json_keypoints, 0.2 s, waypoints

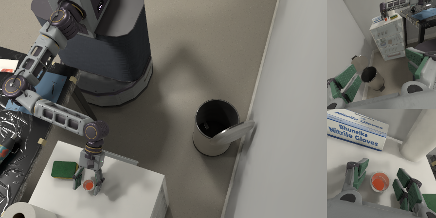R 402 -872 802, 4 -82 -57, -100 -6 1, 72. L 406 75 895, 17 -90 -41, -99 -15 -8, 112. Camera 810 -1000 2119, -16 37 -92, 95 32 -4
{"right": {"points": [396.8, -774.1, 871.0, 447.9, -869.6, 801.7, 356.0, -874.8, 802.3]}, "left": {"points": [386.2, 182.9, 944.0, 341.4, 65.5, 889.5, 471.5, 85.2, 900.0]}}

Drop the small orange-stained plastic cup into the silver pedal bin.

{"right": {"points": [396.0, -777.5, 867.3, 447.2, -872.9, 798.1, 355.3, -878.3, 798.7]}, "left": {"points": [386.2, 182.9, 943.8, 341.4, 65.4, 889.5, 471.5, 85.1, 900.0]}}
